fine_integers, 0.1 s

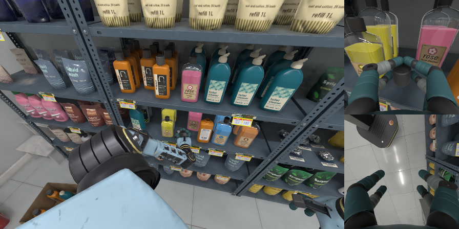R 419 -80 1040, 0 0 -100, 83 55 0, 65, tips 19 -41 131, 19 41 131, -19 41 131, -19 -41 131. L 461 497 826, 50 85 -15, 86 -50 0, 0, tips 19 10 126, 19 -4 124, -19 -24 131, -19 24 131. Camera 100 71 1486, 41 61 -67, 83 -56 0
41879,-7980,103956,-14810,-27668,2,6541,1858,-4073,13093,1857,4088,13097,-1857,4087,13097,-1857,-4087,13097,46093,49655,82644,-17212,-9899,-14864,0,1856,986,12609,1857,-421,12444,-1857,-2382,13083,-1857,2440,13106

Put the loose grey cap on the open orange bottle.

41881,-7986,103960,-14812,-27673,-3,6594,1858,-4095,13093,1857,4150,13112,-1857,4150,13112,-1857,-4151,13112,46281,46023,88856,-17724,-9279,-15408,0,1856,924,12583,1857,-295,12395,-1857,-76,12135,-1857,1,12140
